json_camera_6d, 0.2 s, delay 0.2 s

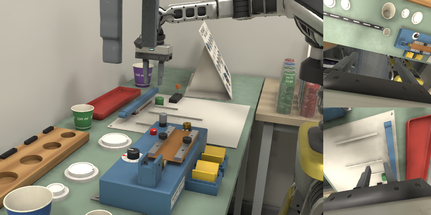R -28 -88 1238, -4 95 31, -95 -13 28, 36. L -36 -80 477, -4 95 32, 31 -29 90, 110. Base. Camera 1261, 4 -95 -32
{"right": {"position": [-0.028, -0.088, 1.238], "rotation": [-0.306, 0.288, -0.907, -0.951, -0.131, 0.279], "gripper": 0.036}, "left": {"position": [-0.036, -0.080, 0.477], "rotation": [-0.950, -0.136, 0.281, 0.309, -0.294, 0.905], "gripper": 0.110}, "base": [0.000, 0.000, 0.000]}

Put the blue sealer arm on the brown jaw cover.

{"right": {"position": [-0.062, -0.083, 1.311], "rotation": [-0.305, 0.292, -0.906, -0.951, -0.133, 0.278], "gripper": 0.036}, "left": {"position": [-0.037, -0.080, 0.477], "rotation": [-0.950, -0.136, 0.281, 0.309, -0.294, 0.905], "gripper": 0.110}, "base": [0.000, 0.000, 0.000]}
